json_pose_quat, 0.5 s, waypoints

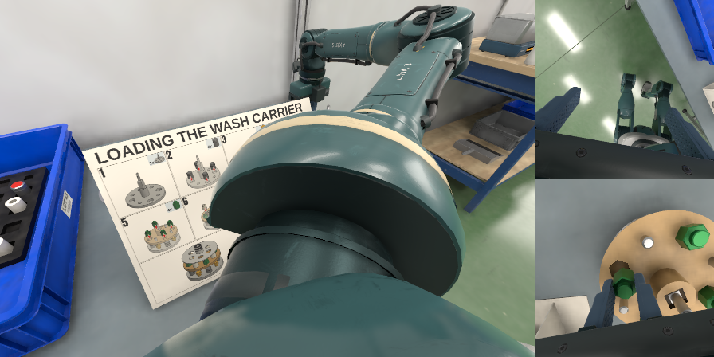R 145 -734 124, 0 -1 -100, -59 -80 1, 26. L 353 220 407, 0 0 -100, 0 -100 0, 110. Base. Head -72 42. Camera 55 -80 473, 23 -71 -67, -95 -31 0
{"right": {"position": [0.145, -0.734, 0.124], "rotation": [0.005, 0.950, -0.313, 0.002], "gripper": 0.026}, "left": {"position": [0.353, 0.220, 0.407], "rotation": [0.000, 1.000, 0.000, -0.001], "gripper": 0.110}, "base": [0.000, 0.000, 0.000], "head": [-1.257, 0.733]}

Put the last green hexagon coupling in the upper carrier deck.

{"right": {"position": [0.147, -0.734, 0.124], "rotation": [0.006, 0.950, -0.313, 0.002], "gripper": 0.000}, "left": {"position": [0.353, 0.221, 0.407]}, "head": [-1.255, 0.733]}
